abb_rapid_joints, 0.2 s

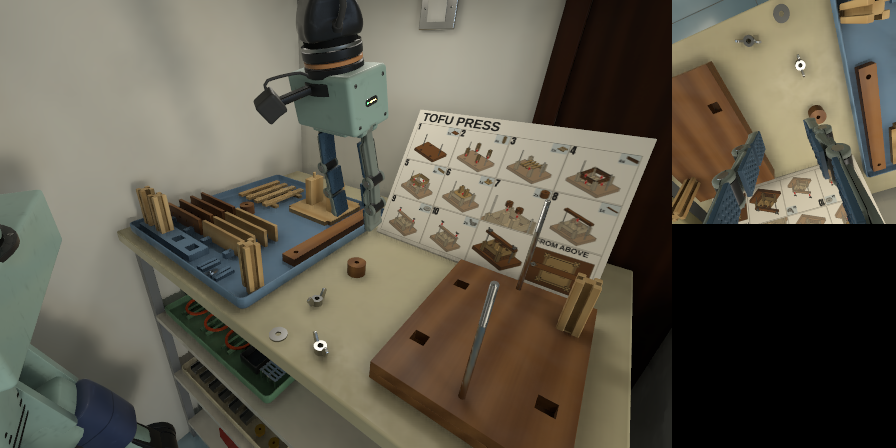R joints 15 14 8 125 8 29 -30, 466 -31 190, 23 7 -97, -27 96 1, 50. Torso joints 405. Base. Camera 232 -384 382, 45 77 -46, 87 -49 2
MoveAbsJ [15.1,13.7,8.0,125.1,8.0,28.7,-29.6], vmax, fine, tool0;
g_MoveTo 50.1;
Set_torso [405.1];
Set_base [0.0,0.0,0.0];

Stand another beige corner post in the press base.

MoveAbsJ [7.5,10.8,6.9,128.4,2.5,32.6,-17.3], vmax, fine, tool0;
Set_base [-0.1,-0.2,0.0];
